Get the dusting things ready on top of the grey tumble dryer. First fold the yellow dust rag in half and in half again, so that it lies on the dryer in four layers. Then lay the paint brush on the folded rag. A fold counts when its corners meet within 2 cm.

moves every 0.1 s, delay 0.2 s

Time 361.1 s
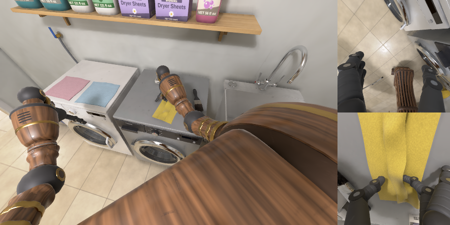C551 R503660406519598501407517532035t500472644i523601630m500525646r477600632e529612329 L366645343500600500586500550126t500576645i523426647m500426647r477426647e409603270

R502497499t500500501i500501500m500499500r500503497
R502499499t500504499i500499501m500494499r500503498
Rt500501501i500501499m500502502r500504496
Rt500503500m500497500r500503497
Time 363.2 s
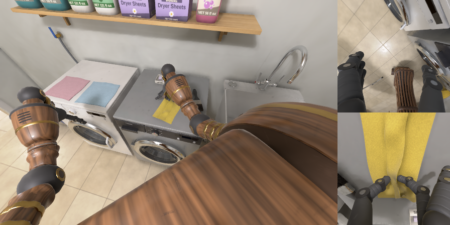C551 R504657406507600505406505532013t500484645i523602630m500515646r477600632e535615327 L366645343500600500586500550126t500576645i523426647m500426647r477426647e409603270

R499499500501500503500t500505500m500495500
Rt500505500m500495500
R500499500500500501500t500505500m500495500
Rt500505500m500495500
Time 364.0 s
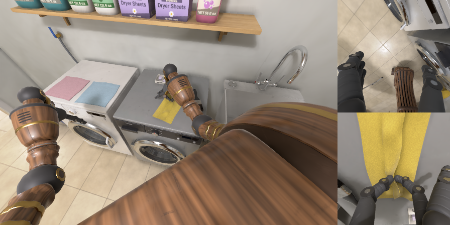C551 R503657406503600506405501532000t500491646i523602630m500509648r477600631e537616327 L366645343500600500586500550126t500576645i523426647m500426647r477426647e409603270

Rt500510495i500499501m500485493r500501499
Rt500514493i500495504m500479490r500497502
Rt500515493i500492506m500478489r500494505
Ri500493506r500493505
R501498499501500501500i500494505r500495503
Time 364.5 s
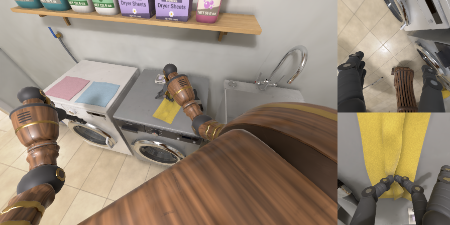C551 R503657406503600506405501532000t500493646i523597634m500507648r477595635e537616326 L366645343500600500586500550126t500576645i523426647m500426647r477426647e409603270

R502497498501500503500i500493504r500496503
R505495498501500505500r500494504
R507493498502500508500i500497502r500493504
R510493497503500510500t500513494r500497502
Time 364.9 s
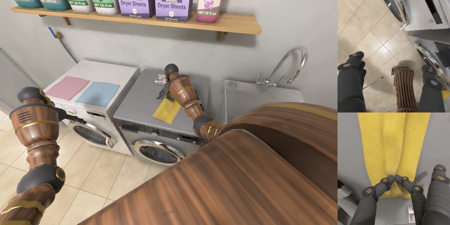C551 R504656406499600508405496532000t500494646i523587641m500507648r477590639e541617326 L366645343500600500586500550126t500576645i523426647m500426647r477426647e409603270

R511494496504500511500r500498501
R511495496504500512500r500498501
R512496495504499513500r500499501
R513498495504499513500r500498501
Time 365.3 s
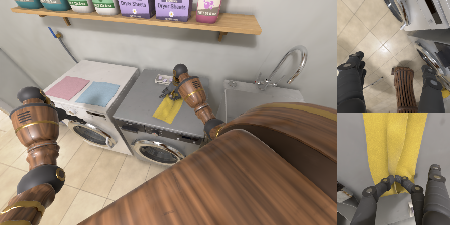C551 R508653405482597514408479532000t500494646i523587642m500507648r477585642e555620323 L366645343500600500586500550126t500576645i523426647m500426647r477426647e409602270

R513500496504500513500r500499500
R510501496504500511500r500502499
R507501497503500508500r500500499
R504500499501500505500r500499500
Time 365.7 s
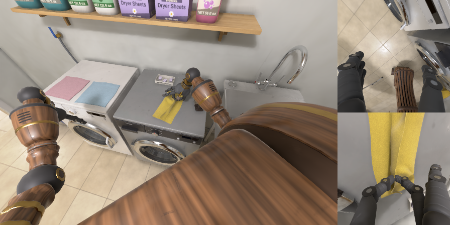C551 R513653403465591520413460529000t500494646i523587642m500507648r477584643e572620318 L366645343500600500586500550126t500576645i523426647m500426647r477426647e409603270

Rr500499500
Rr500497501
Rr500496502
hold
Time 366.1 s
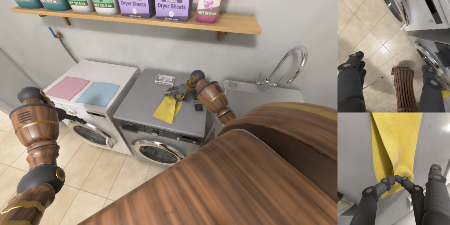C551 R514653403461590521415456529000t500494646i523587641m500507648r477583643e576619317 L366645343500600500586500550126t500576645i523426647m500426647r477426647e409603270

Rr500496502
hold
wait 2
R502501499501500502500
R504502498502500505500
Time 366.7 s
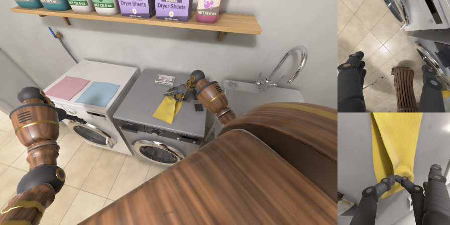C551 R514653403461590521415456529000t500494646i523587641m500507648r477578645e576619317 L366645343500600500586500550126t500576645i523426647m500426647r477426647e409603270

R507504497503500508500
R509505497504500511500i500502499
R510507496504500513500
R509508497504499512500
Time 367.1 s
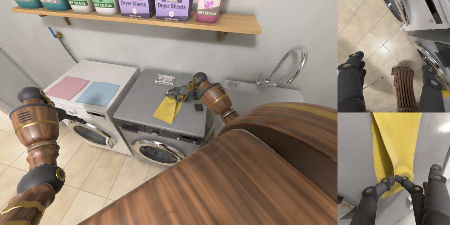C551 R516654402453585524419448527000t500494646i523587641m500507648r477577645e586617313 L366645343500600500586500550126t500576645i523426647m500426647r477426647e409603270

R507508497503499510500
R506508498503500509500
R504506499502501506500m500480490
R503504499501500504500
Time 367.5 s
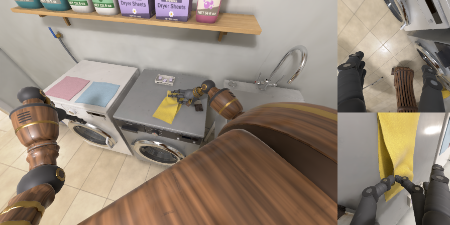C551 R519657401441576527428435524000t500494646i523589640m500507648r477577645e593615309 L366645343500600500586500550126t500576645i523426647m500426647r477426647e409603270

R502501499501500502500
hold
R500500500
hold
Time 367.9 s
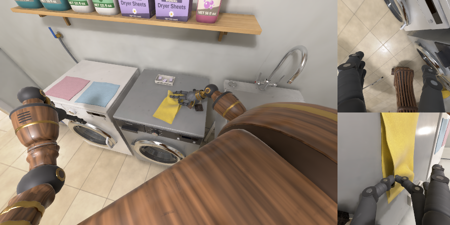C551 R521659401436571529433430523000t500494646i523589640m500507648r477577645e596614307 L366645343500600500586500550126t500576645i523426647m500426647r477426647e409603270

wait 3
R500499499r500501499
Rt500508496i500504497m500486493r500507496
R500498500t500502498i500509493m500494497r500514492
Rt500491499i500508494m500506499r500519489
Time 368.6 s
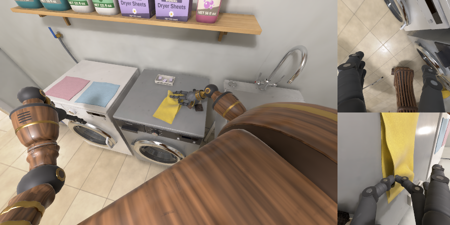C551 R521659401436571530433430523000t500494646i523589640m500507648r477578645e596614307 L366645343500600500586500550126t500576645i523426647m500426647r477426647e409603270

R501497499t500497499i500508493m500500499r500517489
R504496498t500489499i500508494m500508499r500512491
R506495497t500496500m500503500r500506495
R508494497t500490500m500510500
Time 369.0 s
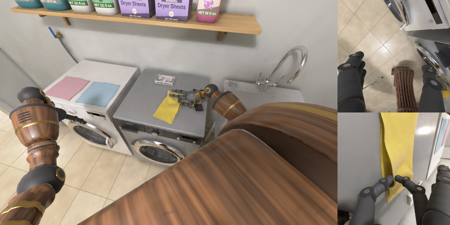C551 R521658400436571530433430523002t500489645i523597633m500509647r477598633e598613307 L366645343500600500586500550126t500576645i523426647m500426647r477426647e409603270

R510494497t500497500m500503500r500504497
R509492497t500492500m500508500r500502498
R507489497t500497500m500503500
R505486497t500492500m500507500
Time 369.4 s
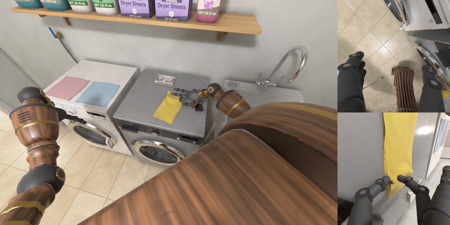C551 R525656399436571530433430523017t500482645i523602629m500517647r477602630e603609306 L366645343500600500586500550126t500576645i523426647m500426647r477426647e409603270

R503484499t500497500m500503500r500502498
R500483501498502499500t500493500m500507500
R498486504496505497500t500497500m500503500
R495490507495508496500t500494500m500505500
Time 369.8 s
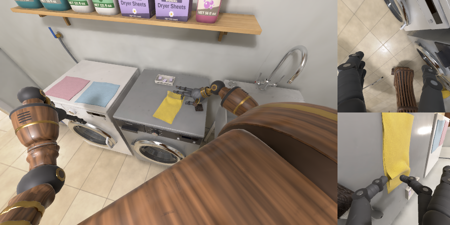C551 R527650399436571530433430523028t500476645i523602629m500522647r477601631e607604307 L366645343500600500586500550126t500576645i523426647m500426647r477426647e409603270

R493494510493511494500t500497500
R492495512492513493500t500496500m500504500
R492496512492514492500t500497500
R492496512492514492500t500496500m500504500
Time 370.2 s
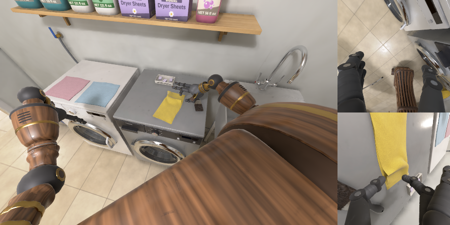C551 R524646402446578531432438539038t500471645i523602629m500527647r477601631e599608312 L366645343500600500586500550126t500576645i523426647m500426647r477426647e409603270

R491496512492514492500
R491496512492514492500t500497500m500503500
R492496512492514492500t500497500m500503500
R492496512492514492500t500497500m500503500
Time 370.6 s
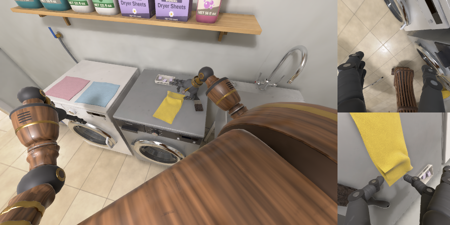C551 R521644408462588530437452561046t500468645i523602629m500531647r477601631e581615319 L366645343500600500586500550126t500576645i523426647m500426647r477426647e409603270

R491496512492513493500t500496500m500503500
R491496512492513493500m500503500
R491496512492514492500t500496500m500503500
R491496512492513492500
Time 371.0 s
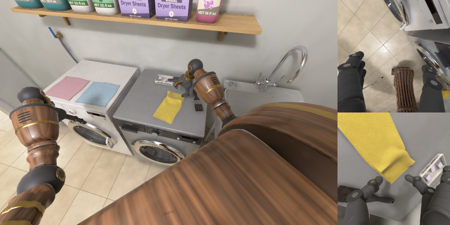C551 R518643413478595524447468578052t500464645i523602629m500534647r477601631e563615327 L366645343500600500586500550126t500576645i523426647m500426647r477426647e409603270

R492497511493512493500m500502500
R495497508495509495500
R497498505497506497500t500499500
R499499502499503498500
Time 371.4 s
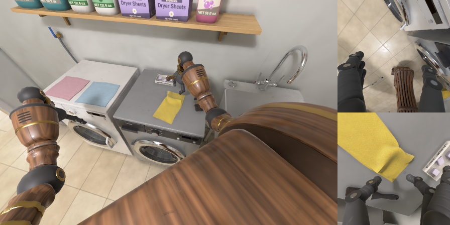C551 R514642418492599515460483590057t500462645i523602629m500537647r477601631e549609334 L366645343500600500586500550126t500576645i523426647m500426647r477426647e409603270

R500499500
hold
hold
R500502500500497500500
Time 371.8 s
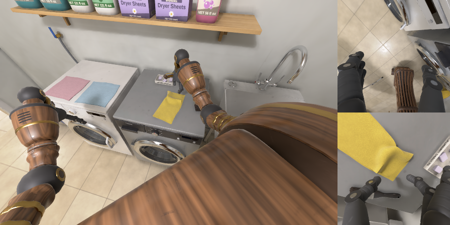C551 R514641419495599513464486592058t500461645i523602629m500537647r477601631e546608335 L366645343500600500586500550126t500576645i523426647m500426647r477426647e409603270

R501504501499493499500t500501500m500499500r500502498
R501506501499489497500t500505499i500499501m500492499r500501499
R501509502500486497500t500503500i500501500m500496500r500502498
R500510502500483497500t500505499i500499501m500493499r500502498
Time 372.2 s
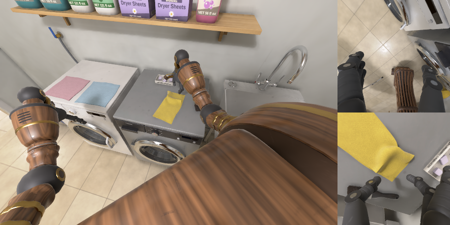C551 R514643420496599512454488588055t500462645i523602629m500535647r477600631e545608335 L366645343500600500586500550126t500576645i523426647m500426647r477426647e409603270

R501511502500482496500t500512498i500495504m500485496r500499501
R501511502500482496500t500502500i500499500m500497500r500502498
R501511502500482496500t500507499i500500499m500490498r500501499
R501510503500482496500t500499501i500503498m500505502r500504497
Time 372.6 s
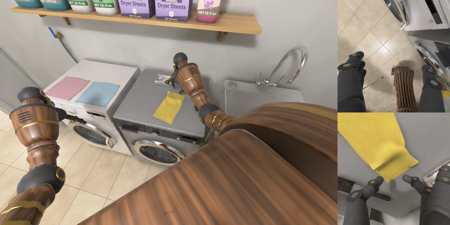C551 R514649421499599511432491573036t500470644i523597634m500524644r477599632e544608335 L366645343500600500586500550126t500576645i523426647m500426647r477426647e409603270

R502511502499483496500t500502501i500506495m500503502
R501512502499484496500i500507494m500504502
R500512502500486497500t500499500i500504496
R500512501500491498500t500501500
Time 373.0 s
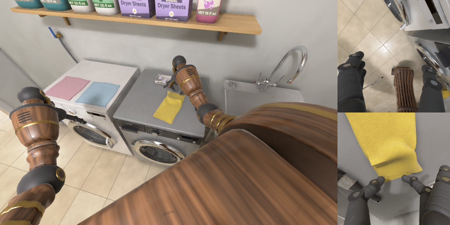C551 R515654422502600510414497552038t500471645i523601631m500527647r477602630e542607336 L366645343500600500586500550126t500576645i523426647m500426647r477426647e409603270

R501514500500495499500
R501514500
R501513500
R500509500
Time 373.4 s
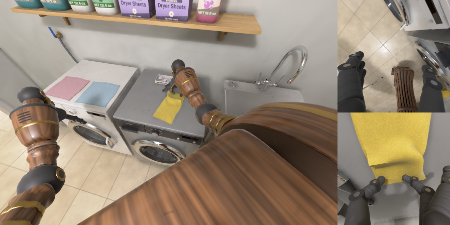C551 R515660422503599510410498543038t500471645i523602629m500527647r477603629e541607335 L366645343500600500586500550126t500576645i523426647m500426647r477426647e409603270

R500506499
hold
hold
hold
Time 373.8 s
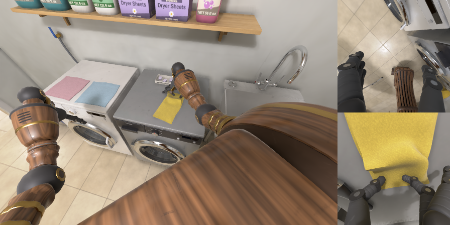C551 R515663422503599510410498543037t500472645i523603629m500527647r477603629e541608335 L366645343500600500586500550126t500576645i523426647m500426647r477426647e409603270

R501502501
R502501503
R503501505
R503502507
R504501509
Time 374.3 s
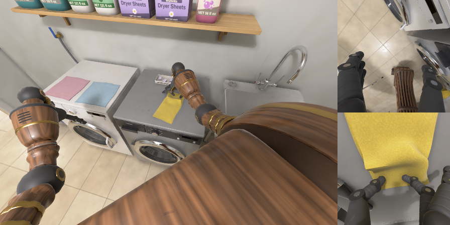C551 R515663423503599510410498543037t500472645i523603629m500526647r477603629e540607336 L366645343500600500586500550126t500576645i523426647m500426647r477426647e409603270

R505501509t500500501m500501500
R505501509
R504501508
R503501506
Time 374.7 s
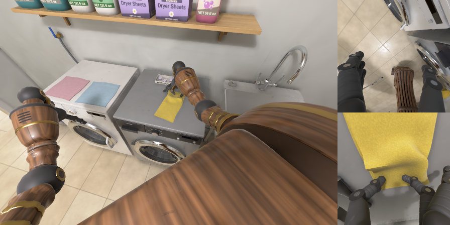C551 R517663427503599510410498543037t500472645i523603629m500526646r477603629e540603339 L366645343500600500586500550126t500576645i523426647m500426647r477426647e409603270

R502502504
hold
R501502501t500499500
hold
